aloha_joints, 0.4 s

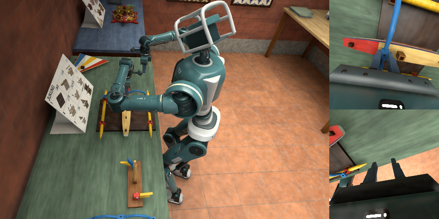R joints 80 54 -82 111 -95 93 -142, 429 -231 139, 0 -1 -100, 31 -95 1, 40. L joints 76 15 -82 91 -103 95 -80, 446 5 111, 0 0 -100, -43 90 0, 19. Torso joints 393. Base. Camera -71 985 1062, 18 -69 -70, -94 -34 9
[1.333, 0.254, -1.429, 1.582, -1.804, 1.656, -1.392, 0.17, 1.402, 0.942, -1.431, 1.932, -1.663, 1.616, -2.472, 0.36, 0.393, 0.000, 0.000, 0.000]

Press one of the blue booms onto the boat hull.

[1.322, 0.256, -1.437, 1.578, -1.815, 1.643, -1.396, 0.00, 1.402, 0.942, -1.431, 1.932, -1.663, 1.616, -2.471, 0.36, 0.393, 0.000, 0.000, 0.000]
